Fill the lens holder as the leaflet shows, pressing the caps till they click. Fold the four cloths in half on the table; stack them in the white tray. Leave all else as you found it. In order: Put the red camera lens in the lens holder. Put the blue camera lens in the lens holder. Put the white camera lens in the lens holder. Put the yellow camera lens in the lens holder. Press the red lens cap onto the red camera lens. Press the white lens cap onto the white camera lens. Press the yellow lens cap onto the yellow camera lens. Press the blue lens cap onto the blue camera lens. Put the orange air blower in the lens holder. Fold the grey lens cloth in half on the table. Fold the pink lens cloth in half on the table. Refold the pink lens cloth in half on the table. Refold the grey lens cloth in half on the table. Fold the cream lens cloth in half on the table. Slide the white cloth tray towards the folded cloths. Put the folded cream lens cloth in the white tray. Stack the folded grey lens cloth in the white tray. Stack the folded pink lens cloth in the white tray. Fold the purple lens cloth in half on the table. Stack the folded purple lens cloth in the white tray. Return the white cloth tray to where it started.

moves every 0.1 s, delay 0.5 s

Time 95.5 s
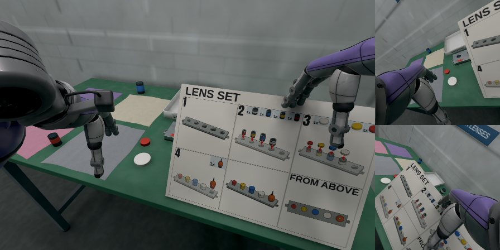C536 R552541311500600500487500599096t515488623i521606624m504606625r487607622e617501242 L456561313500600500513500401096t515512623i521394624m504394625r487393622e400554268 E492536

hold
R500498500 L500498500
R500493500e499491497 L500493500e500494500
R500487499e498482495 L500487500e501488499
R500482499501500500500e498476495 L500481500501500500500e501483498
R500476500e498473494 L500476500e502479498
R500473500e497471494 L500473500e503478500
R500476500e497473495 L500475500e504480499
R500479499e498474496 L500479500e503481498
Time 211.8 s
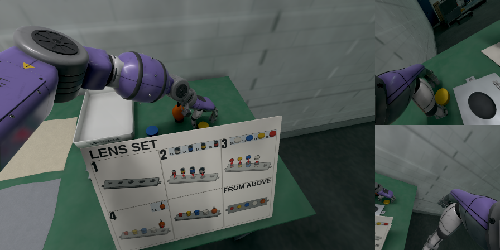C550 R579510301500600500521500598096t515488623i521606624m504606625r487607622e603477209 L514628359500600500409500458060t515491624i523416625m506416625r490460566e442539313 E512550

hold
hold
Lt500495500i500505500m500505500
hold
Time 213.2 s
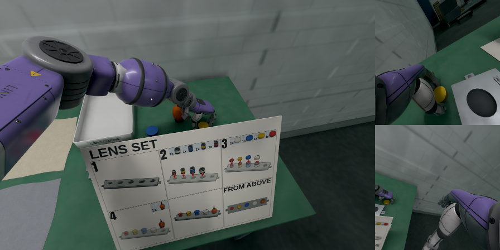C550 R579510301500600500521500598096t515488623i521606624m504606625r487607622e603477209 L514630359500600500409500458042t515482624i523426625m506426625r490460566e442541313 E512550

Lt504460485i498519494m499518492
Lt504462486i498519494r500500497
Lt504462485i498522493m500520492r500500497
hold
L500500500i497521494m500519493r500500497
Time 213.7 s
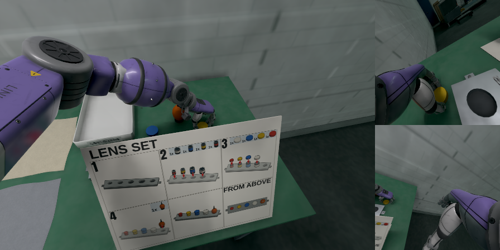C550 R579510301500600500521500598096t515488623i521606624m504606625r487607622e603477209 L514630359500600500409500458035t515479624i523429625m506429625r490460565e442541313 E512550

hold
Lr500499497
hold
hold
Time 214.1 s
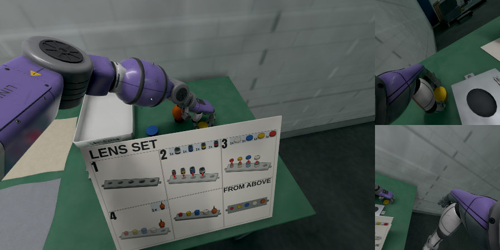C550 R579510301500600500521500598096t515488623i521606624m504606625r487607622e603477209 L514630359500600500409500458034t515478624i525429625m507430625r490460561e442541313 E512550

Lr500499498
hold
hold
L500498500
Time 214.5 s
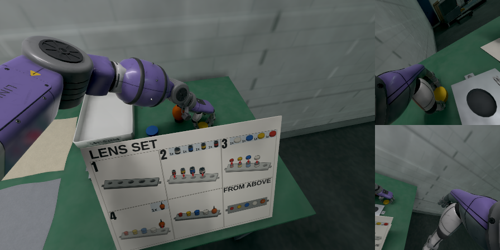C550 R579510301500600500521500598096t515488623i521606624m504606625r487607622e603477209 L514630359500600500409500458034t515478624i524429625m506430625r490459558e442541313 E512550

L500496501
L500494501
L501494501
L501495501
L501494500
L500490499
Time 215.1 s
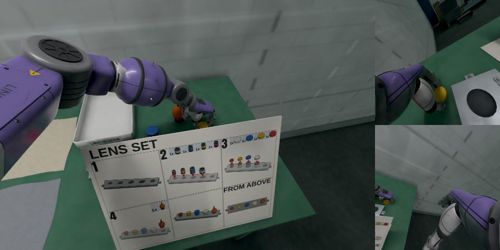C550 R579510301500600500521500598096t515488623i521606624m504606625r487607622e603477209 L514629359500600500409500458034t515478624i524429625m506430625r490458556e442541313 E512550

L500486498500501500500e498485501
L500484498
L500483497500502500500
L495484491500505500500
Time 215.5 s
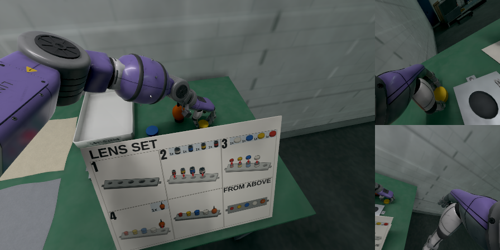C550 R579510301500600500521500598096t515488623i521606624m504606625r487607622e603477209 L514627359500600500409500458034t515478624i524429625m506430625r490458556e442539313 E512550

L491483485500508500500
L487484481500510500500
L486483480499511500500
L487484480499510500500
